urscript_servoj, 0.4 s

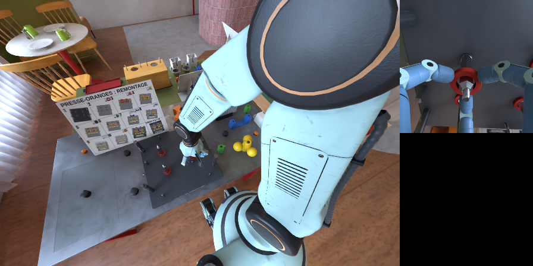R joints -22 9 137 -8 26 -36, 277 121 897, 0 0 -100, 42 91 0, 33, tips 0 -25 132, 21 12 132, -21 12 132. Torso joints 255. Base. Camera 38 183 1489, 49 -21 -85, -38 -92 0
servoj([-0.3877, 0.1604, 2.3944, -0.1360, 0.4474, -0.6277])
rq_move(197)
set_thumb([0.000, -0.025, 0.132])
set_index([0.021, 0.012, 0.132])
set_middle([-0.021, 0.012, 0.132])
set_torso([0.255])
set_base([0.000, 0.000, 0.0000])

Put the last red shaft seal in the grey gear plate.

servoj([-0.3856, 0.1889, 2.3984, -0.1460, 0.4140, -0.6195])
rq_move(223)
set_thumb([0.000, -0.022, 0.131])
set_index([0.017, 0.010, 0.130])
set_middle([-0.017, 0.010, 0.130])
